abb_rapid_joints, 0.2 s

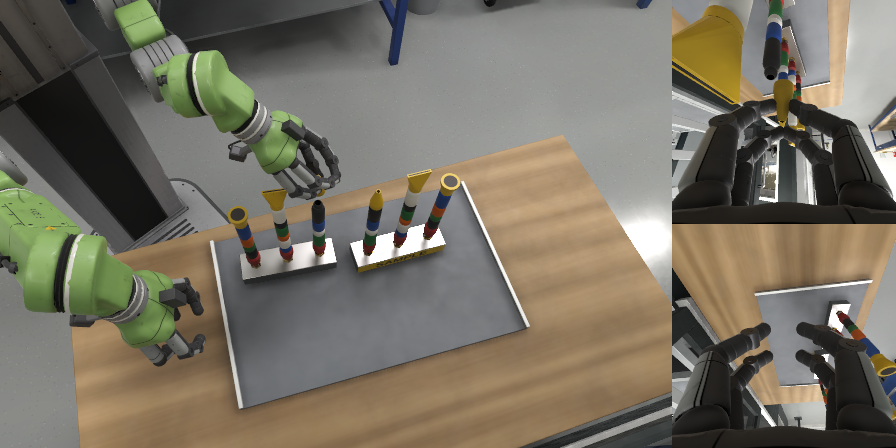R joints -8 26 67 25 135 141 -10, 633 -84 288, 11 17 -98, -84 54 0, 28, tips 19 -22 146, 18 22 147, -18 22 146, -18 -22 146. L joints -10 -5 68 71 17 -130 -9, 597 229 313, 49 40 -77, -63 77 0, 9, tips 19 11 145, 18 -14 145, -18 -5 146, -18 4 146. Torso joints 770. Base. Camera 912 -56 992, -32 31 -89, 69 73 1
T_ROB_R: MoveAbsJ [-7.7,25.6,66.8,24.8,135.0,140.7,-10.2], vmax, fine, tool0;
T_ROB_R: g_MoveTo 27.8;
T_ROB_R: Set_thumb [18.8,-21.9,146.2];
T_ROB_R: Set_index [18.4,21.9,146.5];
T_ROB_R: Set_middle [-18.4,21.7,146.3];
T_ROB_R: Set_ring [-18.4,-21.9,146.4];
T_ROB_L: MoveAbsJ [-10.3,-5.3,67.7,71.3,17.0,-130.0,-8.5], vmax, fine, tool0;
T_ROB_L: g_MoveTo 8.9;
T_ROB_L: Set_thumb [18.9,10.7,144.7];
T_ROB_L: Set_index [18.4,-14.2,145.0];
T_ROB_L: Set_middle [-18.4,-4.6,145.8];
T_ROB_L: Set_ring [-18.4,4.1,146.0];
Set_torso [769.7];
Set_base [0.0,0.0,0.0];

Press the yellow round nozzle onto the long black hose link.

T_ROB_R: MoveAbsJ [-7.8,25.8,66.5,24.9,135.1,140.5,-9.9], vmax, fine, tool0;
T_ROB_R: g_MoveTo 27.5;
T_ROB_R: Set_thumb [18.8,-21.3,145.8];
T_ROB_R: Set_index [18.4,21.6,146.7];
T_ROB_R: Set_middle [-18.4,21.5,146.4];
T_ROB_R: Set_ring [-18.4,-21.7,146.6];
T_ROB_L: MoveAbsJ [-10.3,-5.5,67.4,71.9,16.3,-129.4,-9.1], vmax, fine, tool0;
T_ROB_L: g_MoveTo 0.0;
T_ROB_L: Set_thumb [18.7,-23.8,121.0];
T_ROB_L: Set_index [18.4,34.3,106.4];
T_ROB_L: Set_middle [-18.4,43.7,98.9];
T_ROB_L: Set_ring [-18.4,-44.1,98.5];
Set_base [0.1,0.1,0.0];
